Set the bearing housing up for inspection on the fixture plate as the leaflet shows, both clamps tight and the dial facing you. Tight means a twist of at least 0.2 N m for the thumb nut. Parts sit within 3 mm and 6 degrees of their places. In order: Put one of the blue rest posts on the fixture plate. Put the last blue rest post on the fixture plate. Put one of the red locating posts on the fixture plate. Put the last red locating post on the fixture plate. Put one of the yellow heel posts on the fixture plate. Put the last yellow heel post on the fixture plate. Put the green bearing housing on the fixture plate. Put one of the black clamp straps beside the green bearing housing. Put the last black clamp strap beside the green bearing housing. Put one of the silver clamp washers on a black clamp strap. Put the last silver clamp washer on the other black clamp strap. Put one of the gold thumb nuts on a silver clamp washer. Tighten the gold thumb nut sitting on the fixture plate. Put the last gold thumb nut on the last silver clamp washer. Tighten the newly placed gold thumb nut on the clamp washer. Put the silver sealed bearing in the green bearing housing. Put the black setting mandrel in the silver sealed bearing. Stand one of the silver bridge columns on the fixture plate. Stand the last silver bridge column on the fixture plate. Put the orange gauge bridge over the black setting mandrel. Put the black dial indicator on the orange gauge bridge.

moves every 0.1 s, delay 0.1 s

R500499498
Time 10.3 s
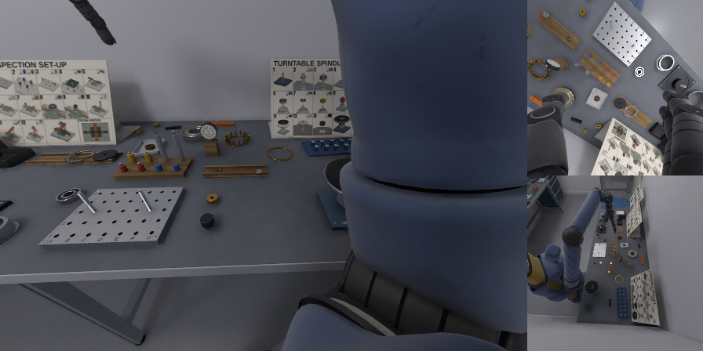C537 R400495354500600500421500439152t500408677i515590678m485590678e503428310 E462537

E509499
E533496
E567491
E600487
E623484
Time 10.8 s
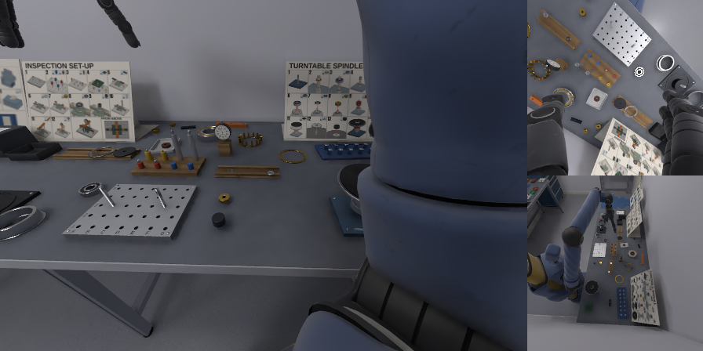C536 R414495364500600500415500448152t500408677i515590678m485590678e512428309 E468536

E633483
E626484
E604487
E569491
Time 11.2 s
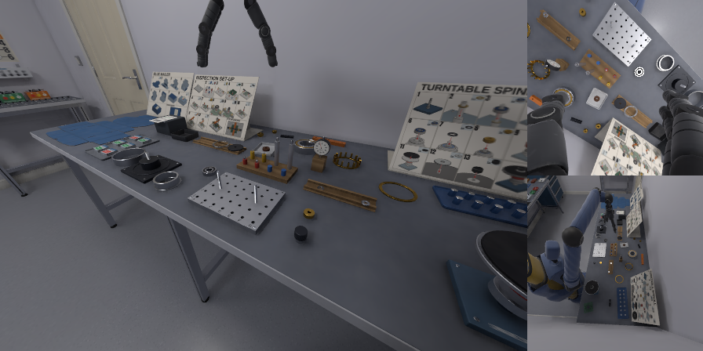C532 R484496386500600500400500492152t500408677i515590678m485590678e547429294 E494532

hold
hold
hold
hold
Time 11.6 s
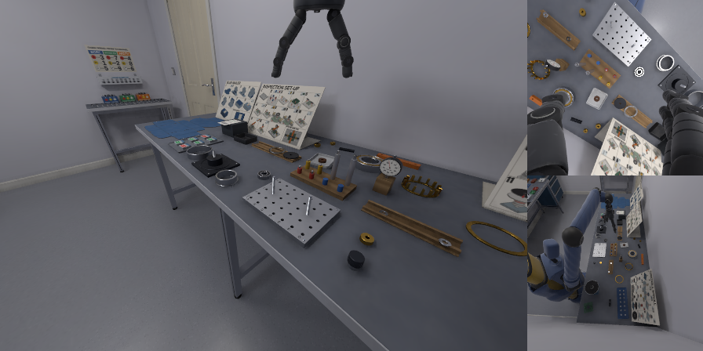C530 R532497383500600500402500522152t500408677i515590678m485590678e564430276 E512530

hold
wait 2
E492500
E473500
E444500
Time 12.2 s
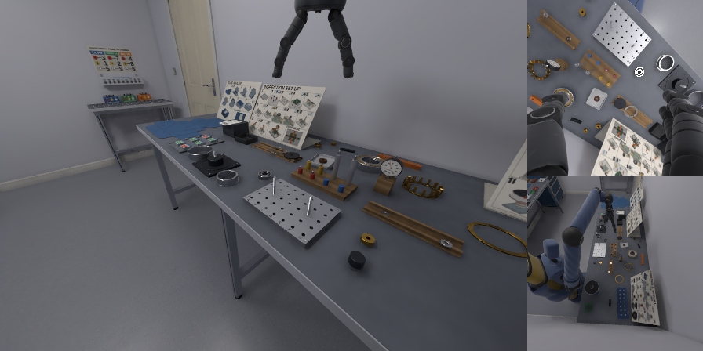C530 R532497383500600500402500522152t500408677i515590678m485590678e564430276 E512530

E413500
E385500
E361500
E344500
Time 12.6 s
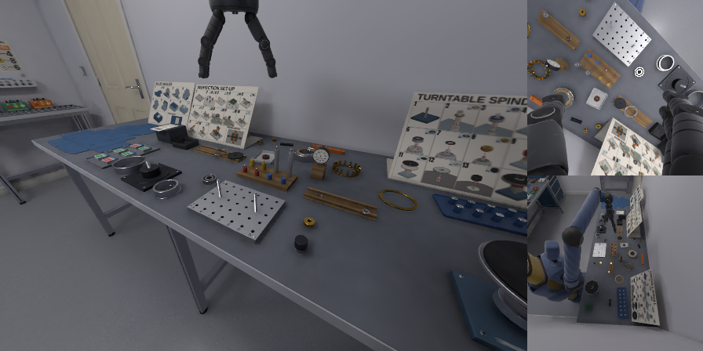C530 R472497385500600500401500484152t500408677i515590678m485590678e542430297 E490530

E334500
E332500
E339500
E352500
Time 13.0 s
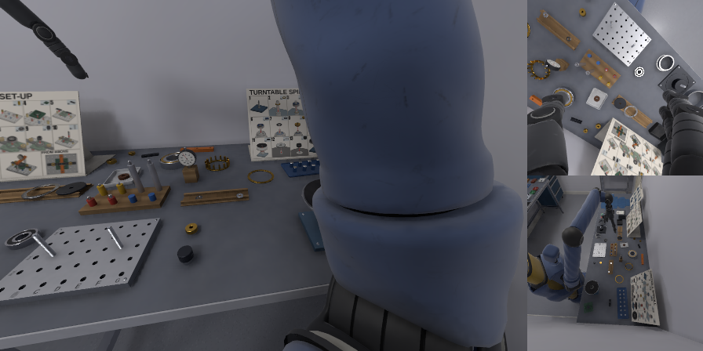C530 R377497331500600500434500425152t500408677i515590678m485590678e487430309 E450530

E374500
E401500
E433500
hold
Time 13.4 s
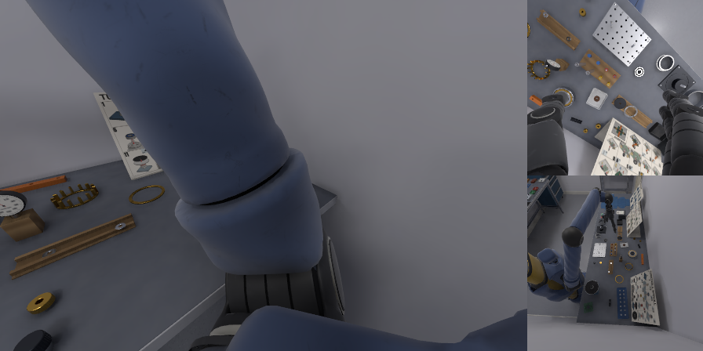C530 R342497262500600500477500403152t500408677i515590678m485590678e450430294 E422530

hold
hold
hold
hold
hold
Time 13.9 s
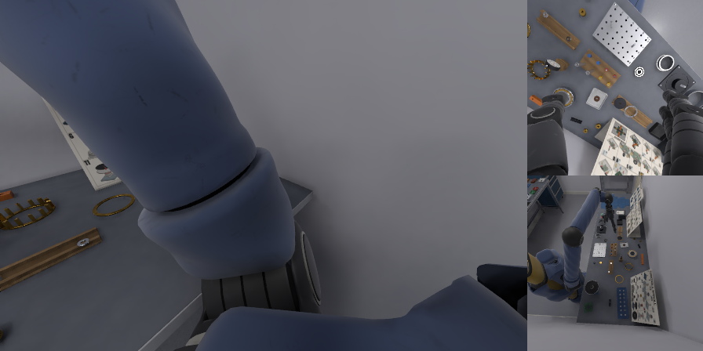C530 R339497242500600500490500401152t500408677i515590678m485590678e442430287 E415530

hold
E505500
E523501
E551503
E584504
E615506
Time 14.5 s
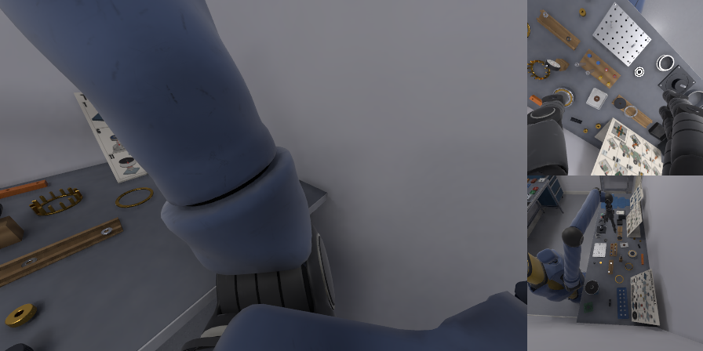C530 R342497261500600500478500402152t500408677i515590678m485590678e449430293 E422530

E639507
E655507
E661508
E656507
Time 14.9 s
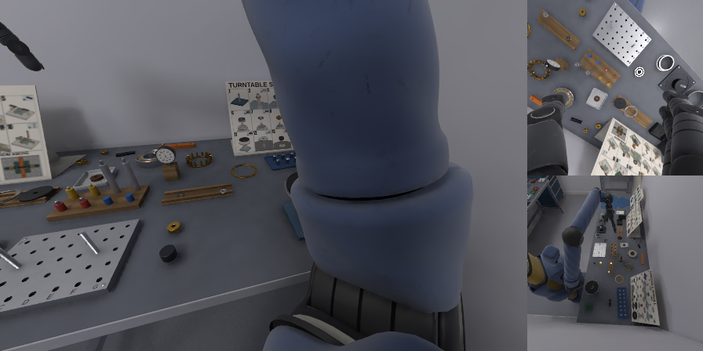C532 R377497331500600500434500424152t500408677i515590678m485590678e486430309 E450532

E642507
E620506
E590505
E555503
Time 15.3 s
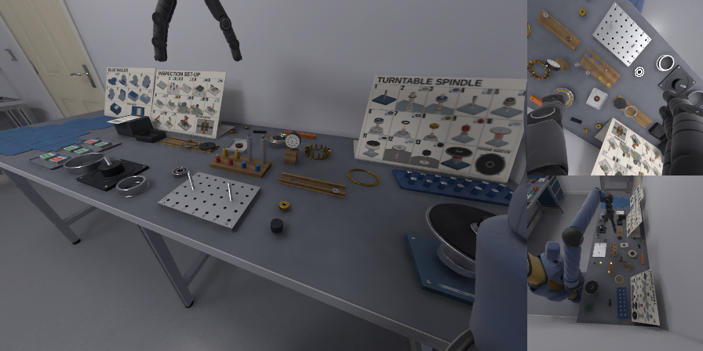C533 R461496383500600500403500477152t500408677i515590678m485590678e537429300 E486533

hold
hold
hold
hold
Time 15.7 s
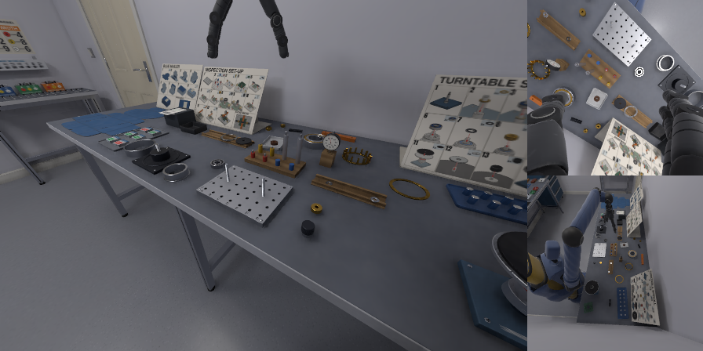C534 R491496387500600500400500496152t500408677i515590678m485590678e550429292 E497534

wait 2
R503506496500502500500t500503500i500497500m500497500e512501502
R508514493500504500500t500511500i500489500m500489500e526500502
R513521490500507500500t500512500i500488500m500488500e537500501
R516525488501509500500t500510499i500489499m500489499
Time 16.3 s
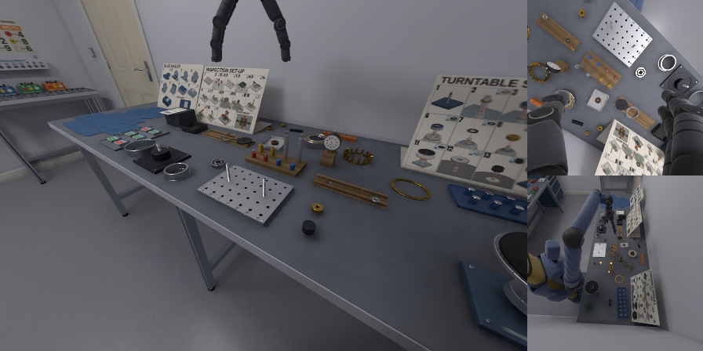C534 R493499386500600499400500499150t500413677i515586679m485586679e555428291 E497534

R518530487501512500500t500508499i500490499m500490499e552510513
R520534487500515501500t500506500i500489500m500489500
R521535486500517501500t500506500i500488500m500488500
R522536486500517500500t500507500i500488500m500488500e549518516
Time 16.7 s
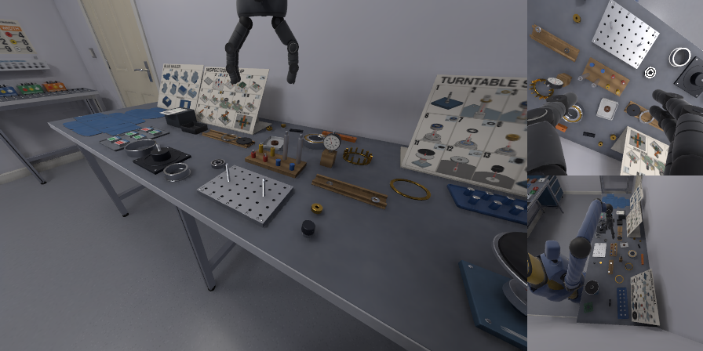C534 R500512381500600500401500517123t500425677i515571678m485571678e575432295 E497534

R521536486500516500500t500507500i500488500m500488500
R518536487500516500500t500508500i500488500m500488500
R515534490499514500500t500508500i500488500m500488500e532519515
R510532493499512500500t500509500i500488500m500488500
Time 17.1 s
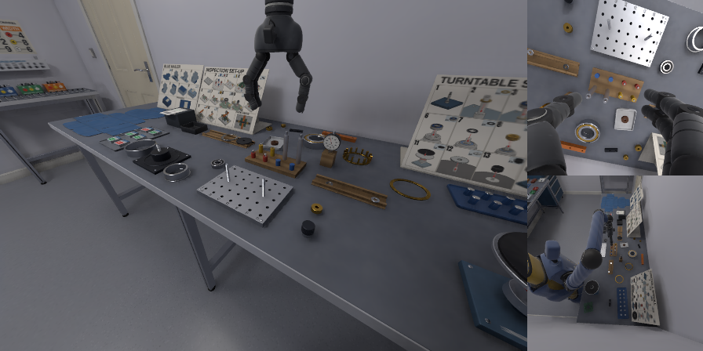C534 R509528376500600501408500540100t500433677i515556678m485556678e594440301 E497534

R504528496500509500500t500509500i500488500m500488500
R500524498500507500500t500510500i500488500m500488500
R499519498500505500500t500510500i500488500m500488500e507510510
R499515498500503500500t500511500i500488500m500488500
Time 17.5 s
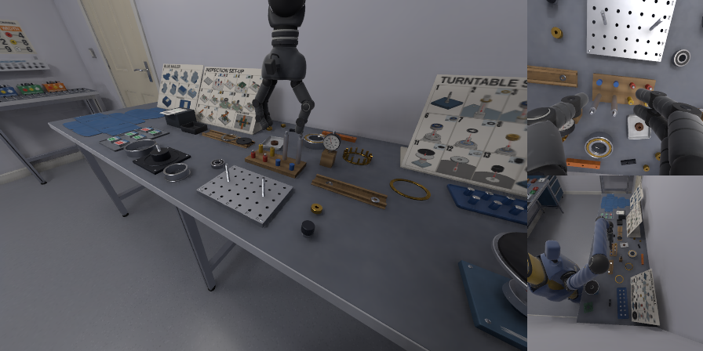C534 R512540374500600500415500553075t500444677i515542678m485542678e602446307 E497534

R500507499t500512500i500488500m500488500
R499501499t500512500i500488500m500488500
Rt500512500i500495500m500495500
R499499499500501500500t500512500i500495500m500495500
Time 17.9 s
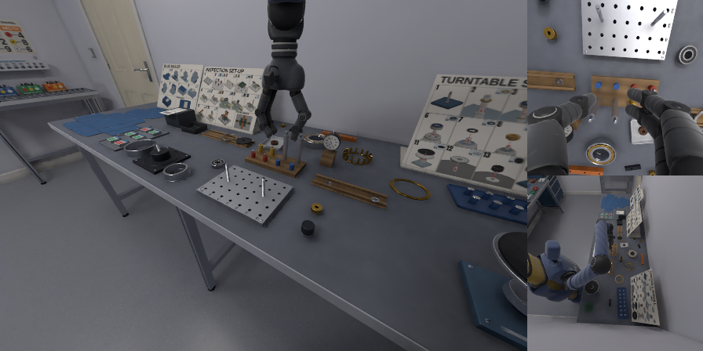C534 R512545374500600500417500555047t500458677i515527678m485527678e603447309 E497534

Rt500512500
Rt500502499
Rt500509497i500491498m500491498
Rt500502500i500499500m500499500
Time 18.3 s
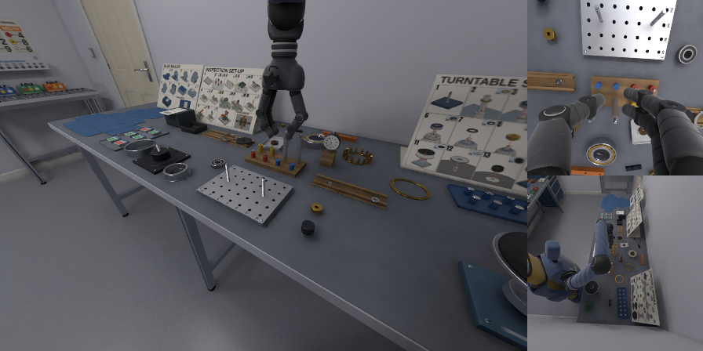C534 R512545374500600500417500556029t500471677i515523678m485523678e603448309 E497534

R499498498t500510498i500495498m500495498
R498497498t500499502i500504501m500504501
Rt500501501
hold
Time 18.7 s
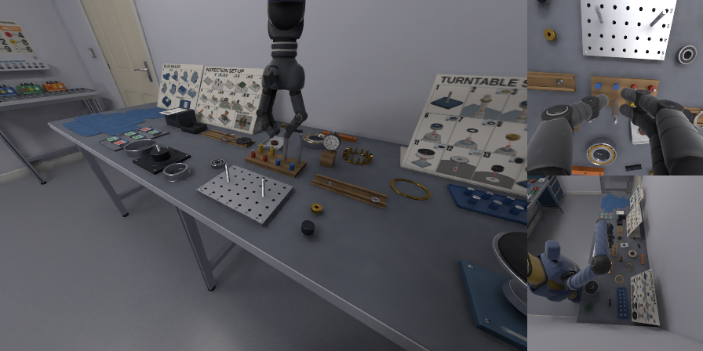C534 R512544374500600500417500556019t500478675i515519677m485519677e603447309 E497534

hold
R499507499i500499500m500499500
R499515500i500499500m500499500
R499522500
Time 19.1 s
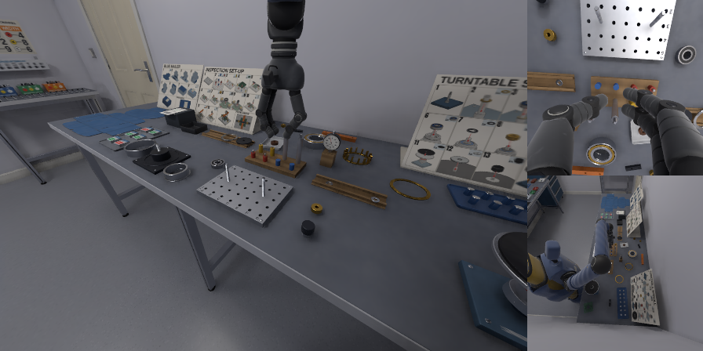C534 R512544374500600500417500556023t500476676i515522678m485522678e603448309 E497534

R499524500500499501500e507511511
R500524499
R500522499
R499518499
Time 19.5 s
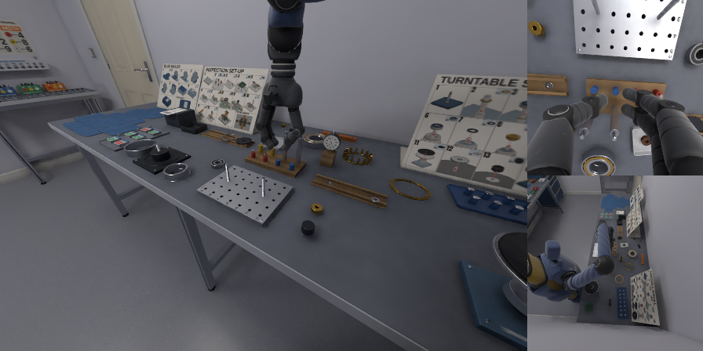C534 R512555374499600500417500555022t500476676i515521678m485521678e605452314 E497534

R499513500
R499506500
hold
R499499499
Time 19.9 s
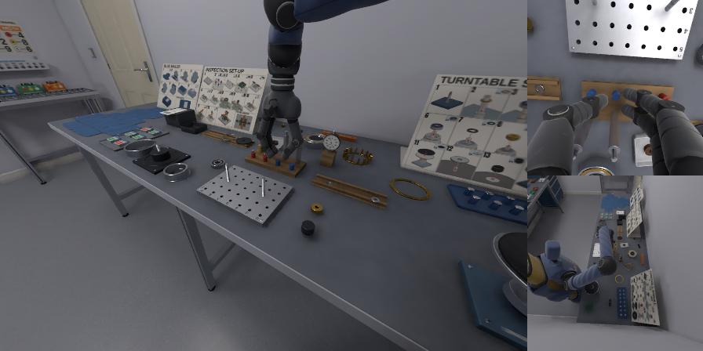C534 R512562374499600500417500556022t500476676i515521678m485521678e606455317 E497534

hold
hold
R500501499t500501500
R500503500
R501504500
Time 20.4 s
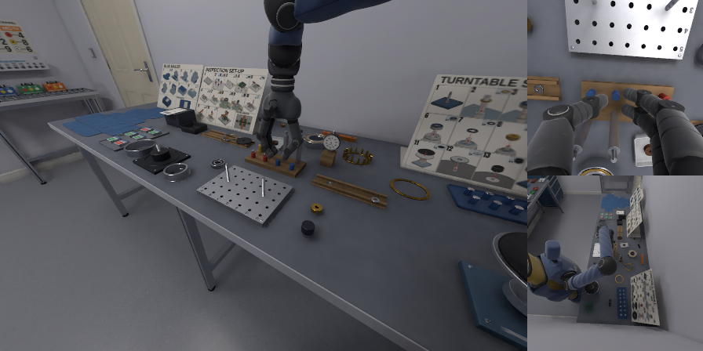C534 R512562374499600500417499555022t500477676i515521678m485521678e606456317 E497534

R501504500
R500504499
R499505499501501500500
R499506499
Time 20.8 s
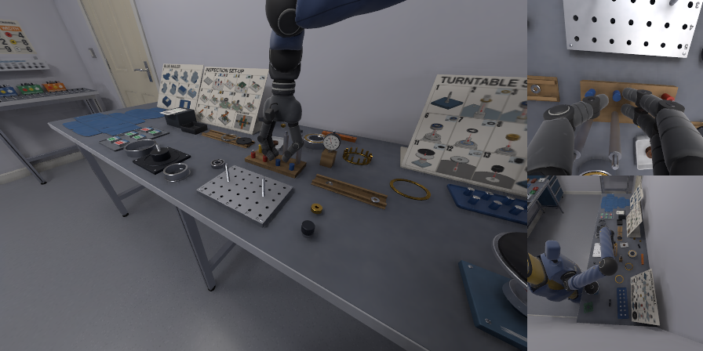C534 R513564374499600500417499555022t500477676i515521678m485521678e607457318 E497534

R499505499e500502502
R499504499
R499504499
R499505499
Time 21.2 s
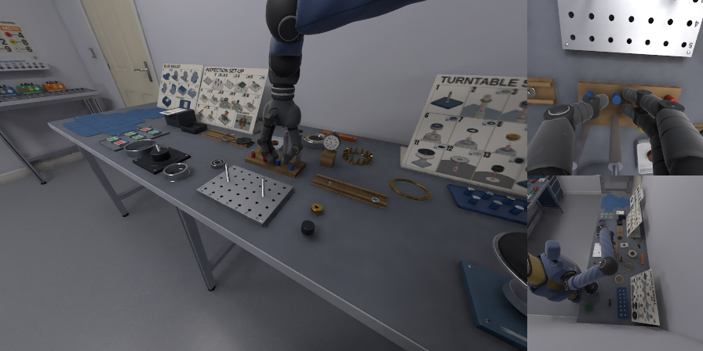C534 R512567374499600501417499556022t500477676i515521678m485521678e607457319 E497534

hold
hold
hold
Rt500505500i500495500m500495500
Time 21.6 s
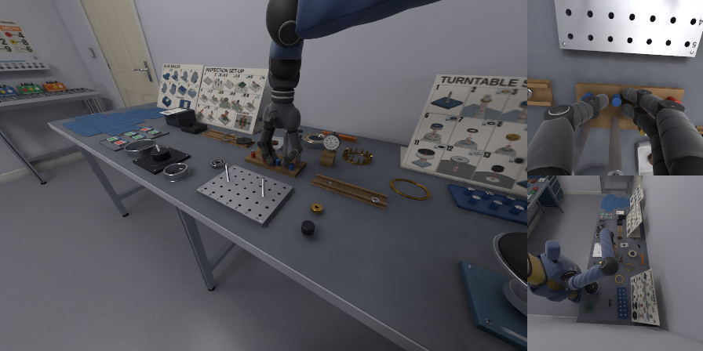C534 R512569374499600501417499556022t500477676i515521678m485521678e607458320 E497534

hold
Rt500505500i500495500m500495500
Rt500505500i500495500m500495500
Rt500505500i500495500m500495500
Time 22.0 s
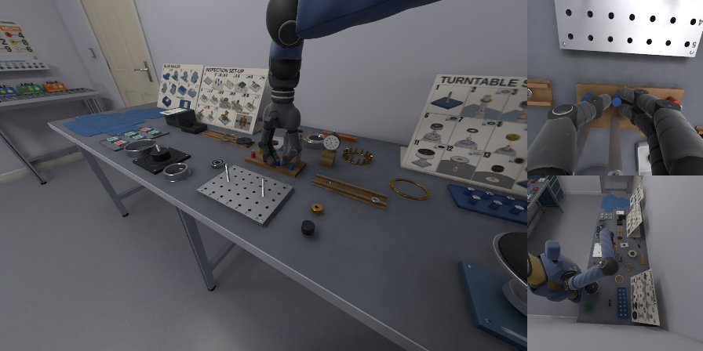C534 R512569374499600501417499556011t500483676i515516678m485516678e607458320 E497534

Rt500505500i500495500m500495500
Rt500499500i500495500m500495500
Rt500499500i500500499m500495500
Rt500505499i500497499m500498499
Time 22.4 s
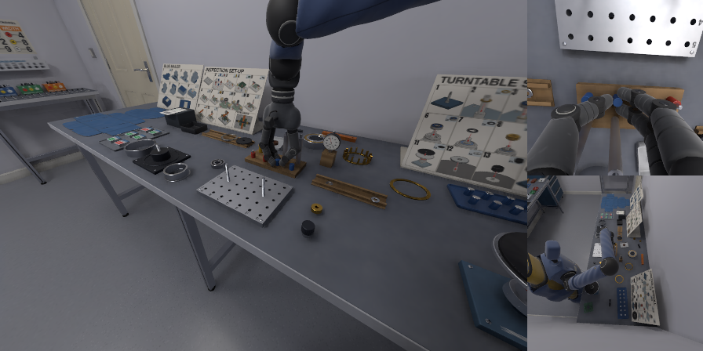C534 R512569374499600501417499556005t500485677i515513679m485512678e607458320 E497534

Rt500513495i500493497m500495497
R500499499t500515493i500490496m500493496
Rt500513494
Ri500489496
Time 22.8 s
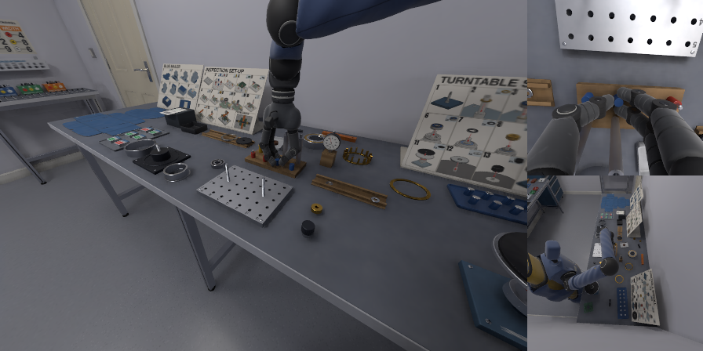C534 R513569374499600501417499556000t500488676i515512678m485509677e607458320 E497534

R499496499
R498492499t500512495i500488496m500494498
R498486499
R498481499t500512495m500492497
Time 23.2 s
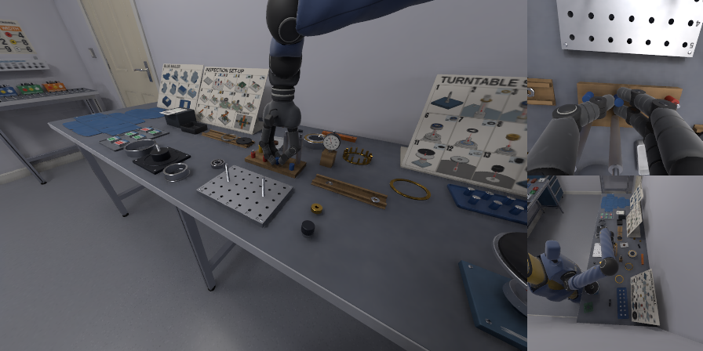C534 R512567374499600501417499556000t500488676i515512678m485508677e607458319 E497534

R496477497t500513494i500488495e495490491
R490475492500501499500
R483480485500504499500
R477490481500507500500
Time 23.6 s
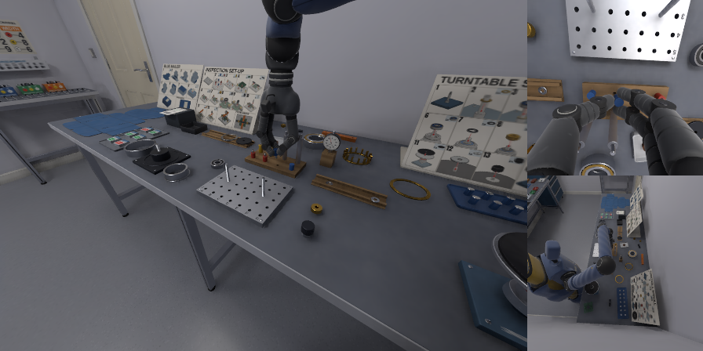C534 R510558372500600501418499557000t500488676i515512678m485507677e605454315 E497534

R475498480499510500500
R474500479499512500500t500514493i500487494m500492496e487500506
R474500479500513500500t500515493
R473499479500513500500t500516493i500486494m500492496
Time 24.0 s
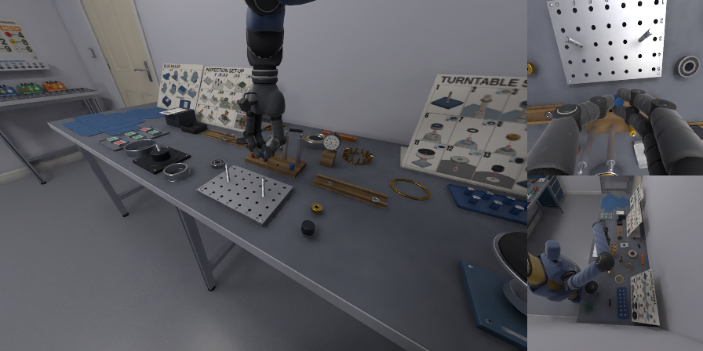C534 R499557364500600500428500569000t500489675i515512678m485505675e600452316 E497534

R474500480499512500500
R475501480499510500500m500494498e486500507
R478505482500507501500i500491496
R484511488t500510495
